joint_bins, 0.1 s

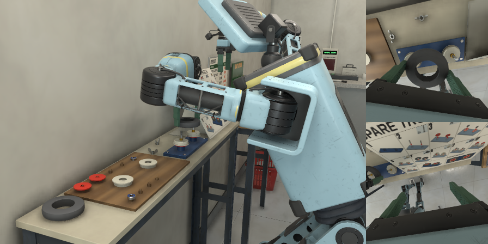R joints 17 129 44 113 -44 96 -135, 365 -300 285, 0 0 -100, 0 -100 0, 110. L joints 128 12 -84 102 -80 96 -112, 420 -14 106, 0 0 -100, -39 -92 0, 99. Torso joints 381. Base. Camera -41 1190 421, 36 -90 -24, -93 -38 2

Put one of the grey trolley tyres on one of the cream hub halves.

128 128 128 128 128 128 128 255 128 115 128 114 127 129 120 206 128 128 128 128
